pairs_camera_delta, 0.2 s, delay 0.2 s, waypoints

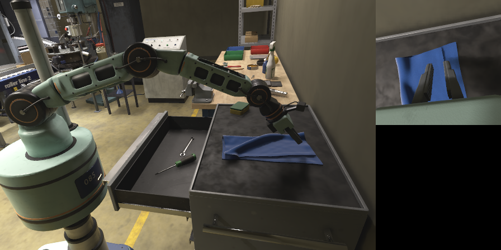R 381 57 780, 69 69 21, -19 46 -86, 20. Camera 1452, -8 -89 -46

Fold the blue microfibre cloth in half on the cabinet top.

position x=+2 y=+14 z=+7 rotation rx=-0.1 ry=-0.2 rz=+0.4
